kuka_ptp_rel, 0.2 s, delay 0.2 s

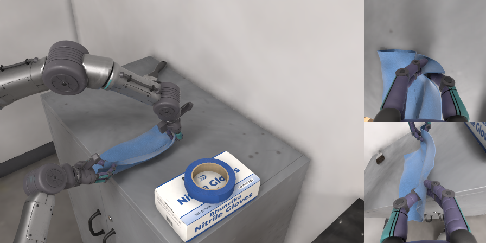R joints 56 6 104 110 20 60 -23, 309 159 68, 48 74 -47, 65 -66 -37, 0, tips 0 -5 98, 8 3 98, -8 6 98. L joints 117 0 -17 63 -6 -49 129, 447 307 47, 7 35 -93, 69 -69 -21, 0, tips 0 2 98, 8 -1 97, -8 -6 99. Torso joints 338. Camera 533 -398 662, -8 78 -62, 99 10 1

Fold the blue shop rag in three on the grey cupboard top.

R: PTP_REL {A1 2.02, A2 -0.49, A3 -2.12, A4 -0.01, A5 -0.25, A6 -0.38, A7 -2.76}
L: PTP_REL {A1 2.80, A2 2.79, A3 1.12, A4 3.93, A5 0.52, A6 3.92, A7 -2.37}
